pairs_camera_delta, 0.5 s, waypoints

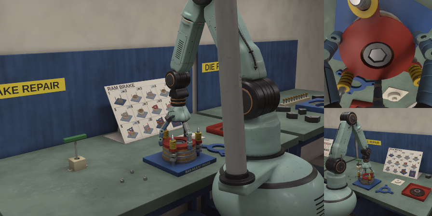R 67 135 1282, 3 98 21, -54 -16 83, 124, tips 0 -72 148, 61 34 148, -60 34 148. Base. Camera 491, -3 -98 -21

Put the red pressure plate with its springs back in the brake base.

position x=+0 y=-1 z=+0 rotation rx=-0.4 ry=+0.1 rz=-0.1 grip=+18 thumb thumb_x=+0 thumb_y=-8 thumb_z=-1 index index_x=+8 index_y=+5 index_z=-1 middle middle_x=-9 middle_y=+5 middle_z=-1 | base forward=+0 left=+0 turn_left=+0.0
